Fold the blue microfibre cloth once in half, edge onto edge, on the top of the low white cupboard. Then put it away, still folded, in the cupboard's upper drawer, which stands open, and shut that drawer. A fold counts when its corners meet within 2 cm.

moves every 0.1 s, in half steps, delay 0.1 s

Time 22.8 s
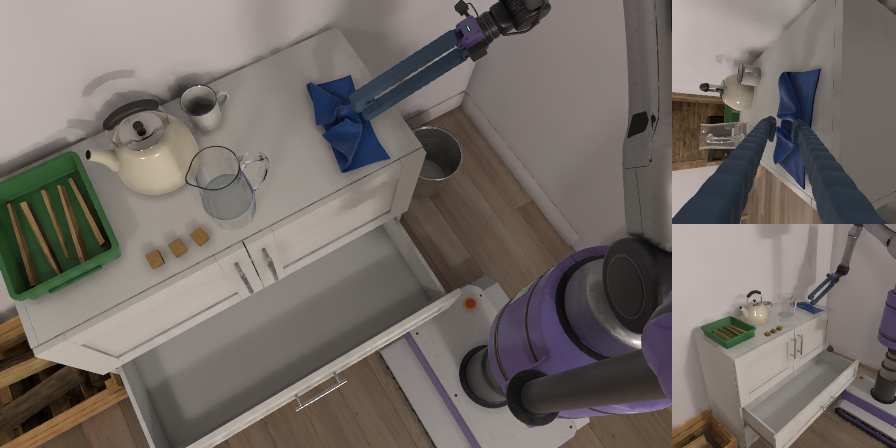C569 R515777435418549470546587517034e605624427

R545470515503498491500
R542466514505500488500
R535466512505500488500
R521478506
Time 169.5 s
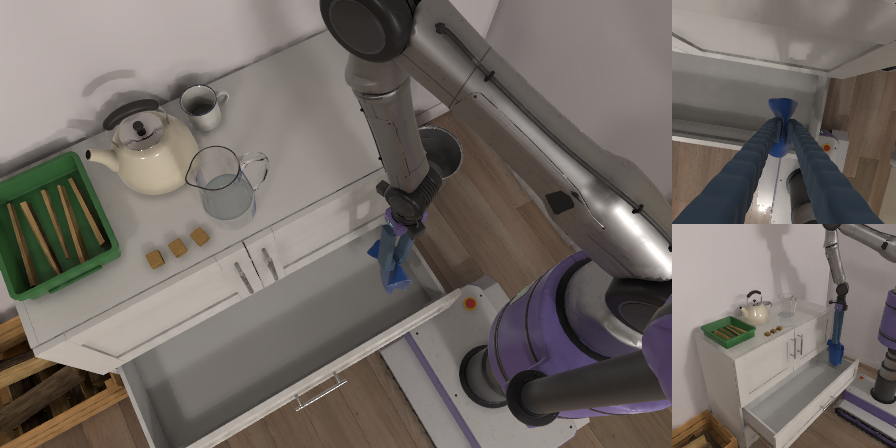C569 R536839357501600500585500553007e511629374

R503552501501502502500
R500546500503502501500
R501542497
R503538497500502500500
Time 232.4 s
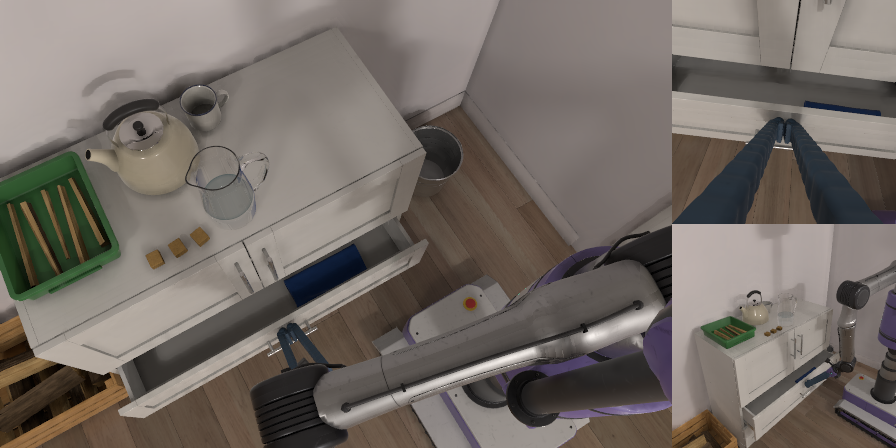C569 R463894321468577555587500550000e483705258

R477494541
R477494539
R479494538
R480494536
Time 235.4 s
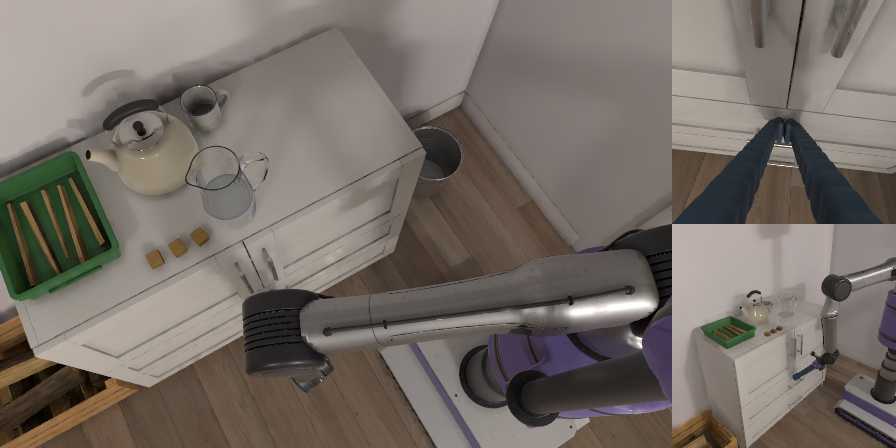C569 R450893344468577556587500549000e478704285

hold
R501496502
hold
R500496500
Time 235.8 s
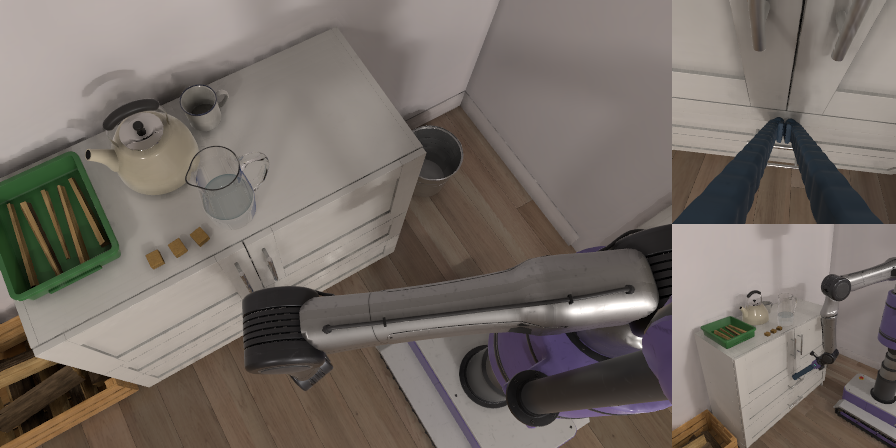C569 R449893345468577556587500550000e478704285

hold
R501496497500500500540
R505494494500500500540
R508492487500500500540
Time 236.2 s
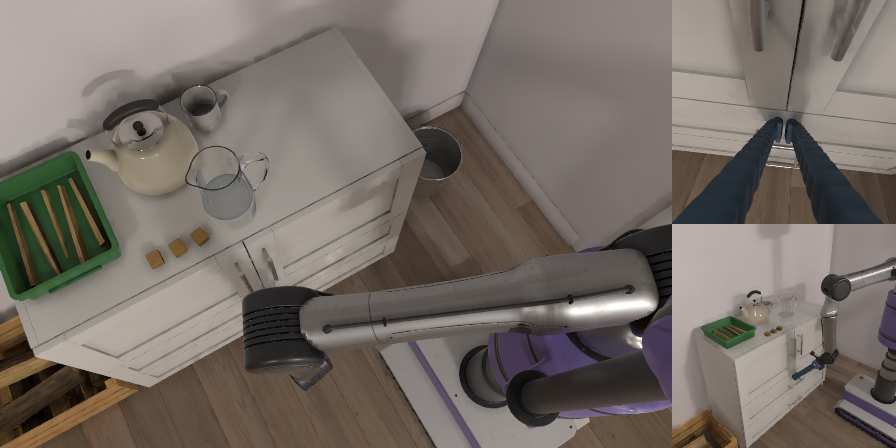C569 R449893344468577556587500550015e478704285

R512486477500500500540
R516482470500500500540
R522478464500500500540
R523474461500500500540
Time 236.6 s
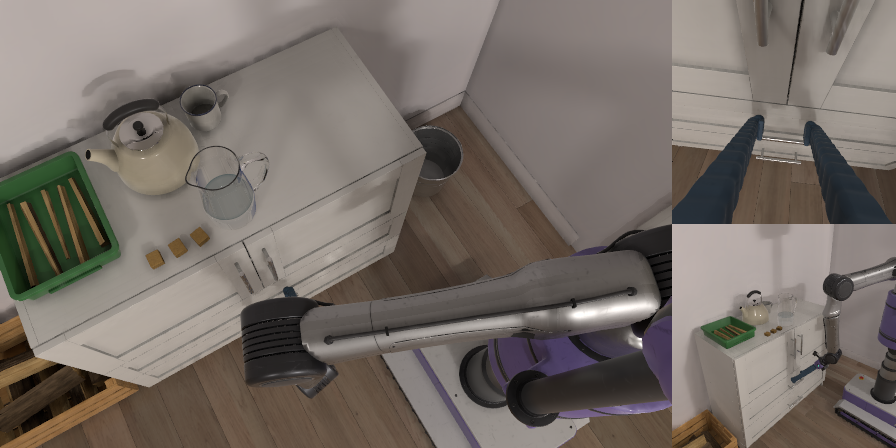C569 R453890338468577555587501550100e478701278

R525470461502500499540
R525468461502502499540
R527466460500502500540
R527464458499500498534
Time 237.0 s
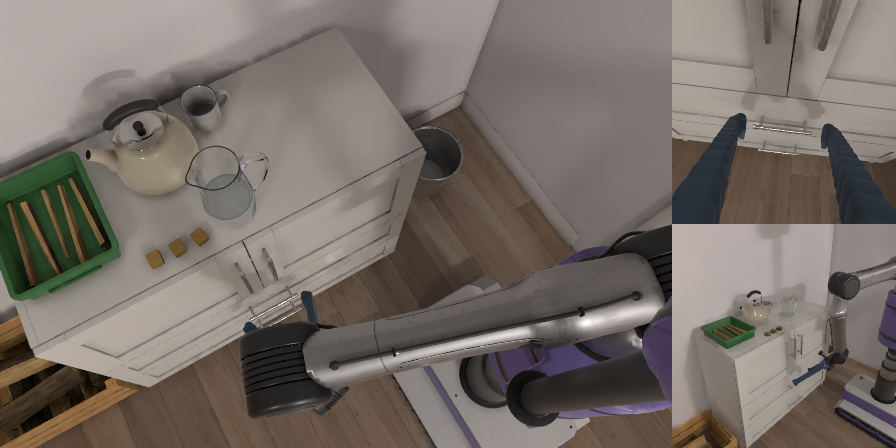C569 R458885330467576556587501550169e479697270

R525464461
R523462461
R523460461
R524460463
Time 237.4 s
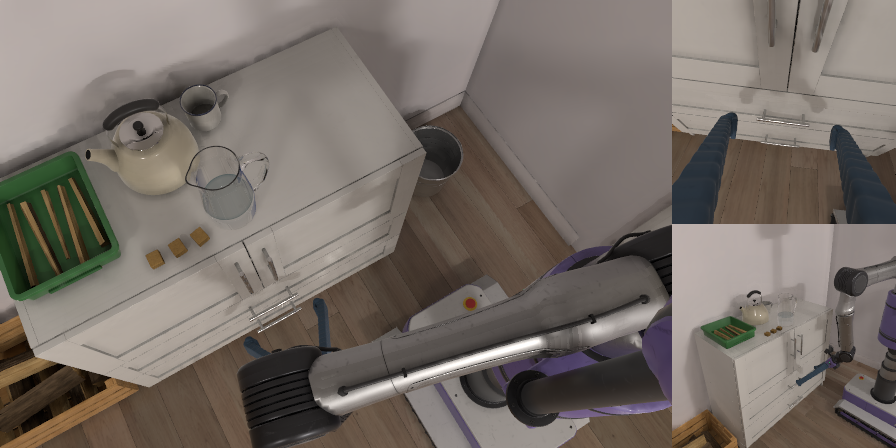C569 R463877321467577555586501550190e481690260

R525458465
R524458469
R520462477
R518468484502502499500
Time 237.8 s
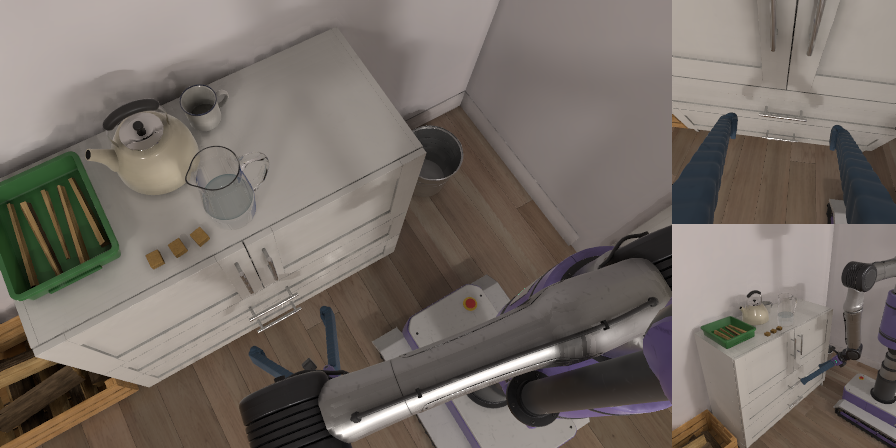C569 R468869314467577555586501550190e485682250

R513476488
R510482491
R505490496
hold
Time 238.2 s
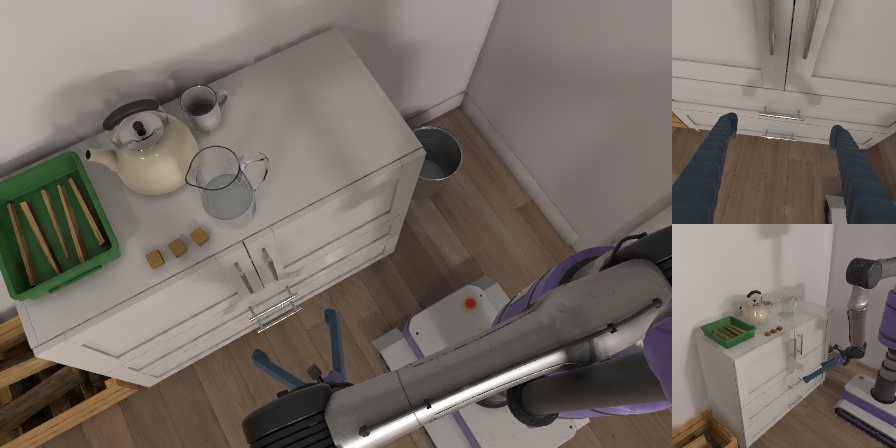C569 R471865312468576556587500550190e487677245

hold
hold
hold
hold
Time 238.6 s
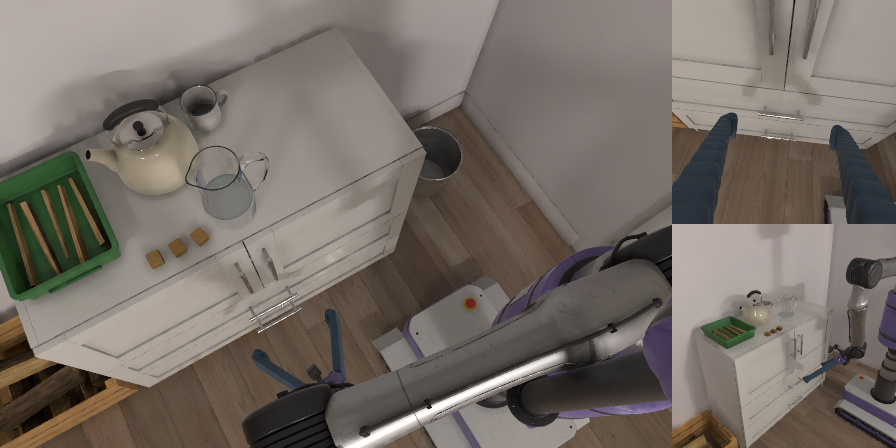C569 R471865312468576556587500550190e487677245

hold
hold
hold
hold
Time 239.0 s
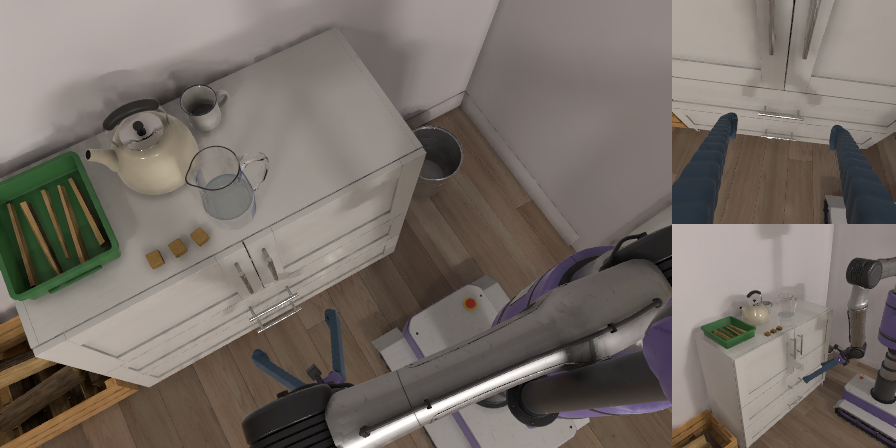C569 R471865312468576556587500550190e487677245

hold
hold
hold
hold
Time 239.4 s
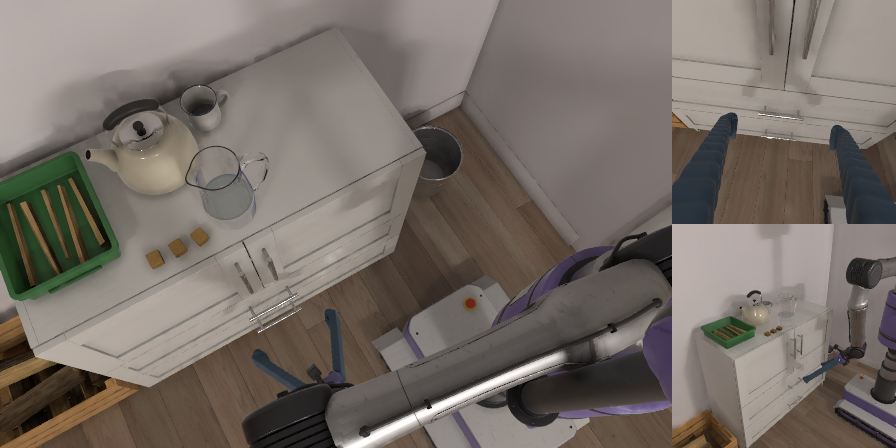C569 R471865312468576556587500550190e487677245

done
